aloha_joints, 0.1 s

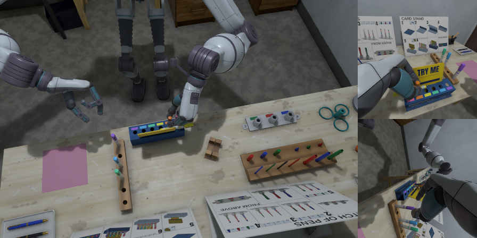R joints 102 56 -71 110 111 -48 -95, 724 -89 185, 60 37 -71, -52 85 0, 16, tips 21 32 153, 23 84 155, 9 54 93. L joints 57 41 -18 120 47 -80 60, 716 184 122, 4 -52 -85, -98 -18 7, 0, tips 21 -43 153, 24 -71 155, 9 -55 79. Torso joints 398. Base. Camera 1138 203 987, -44 1 -90, 1 100 1
[0.993, 0.711, -0.321, 2.089, 0.821, -1.400, 1.043, 0.00, 0.021, -0.043, 0.153, 0.024, -0.071, 0.155, 0.009, -0.055, 0.079, 1.773, 0.969, -1.247, 1.917, 1.937, -0.833, -1.661, 0.14, 0.021, 0.032, 0.153, 0.023, 0.084, 0.155, 0.009, 0.054, 0.093, 0.398, 0.000, 0.000, 0.000]

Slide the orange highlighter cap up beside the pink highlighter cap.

[0.993, 0.713, -0.331, 2.112, 0.785, -1.399, 1.046, 0.00, 0.025, -0.070, 0.143, 0.029, -0.045, 0.144, 0.009, -0.055, 0.079, 1.773, 0.970, -1.247, 1.918, 1.937, -0.833, -1.661, 0.14, 0.021, 0.032, 0.154, 0.023, 0.084, 0.155, 0.009, 0.054, 0.093, 0.398, 0.000, 0.000, 0.000]
